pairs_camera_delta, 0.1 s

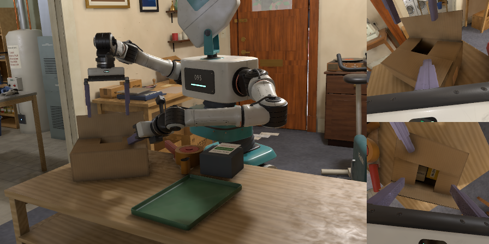R -275 -34 1492, 3 99 15, -98 6 -20, 125. L -183 65 1432, -61 29 74, 76 -5 65, 0. Base. Camera 517, -6 -97 -24

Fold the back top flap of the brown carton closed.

R: position x=-26 y=-36 z=+35 rotation rx=-4.3 ry=+6.4 rz=+2.3 grip=-40 | L: position x=+0 y=+7 z=+1 rotation rx=-0.7 ry=+0.4 rz=-0.8 | base forward=+0 left=+0 turn_left=+0.0
